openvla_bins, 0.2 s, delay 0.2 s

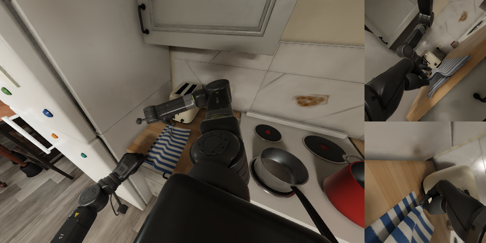R -76 13 766, 40 60 69, -2 -75 66, 0, tips 9 44 123, 20 48 125, 7 45 63, -10 43 56, -22 42 51. L -181 180 583, 32 -2 95, -47 87 17, 0, tips 13 -44 125, 16 -54 126, 6 -45 63, -10 -43 56, -22 -42 51. Camera 563, 0 -74 -67

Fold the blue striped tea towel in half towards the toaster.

126 129 131 124 128 128 0 128 128 128 128 128 128 128 128 128 128 128 128 128 128 128 126 130 131 126 128 125 0 128 128 128 128 128 128 128 128 128 128 128 128 128 128 128
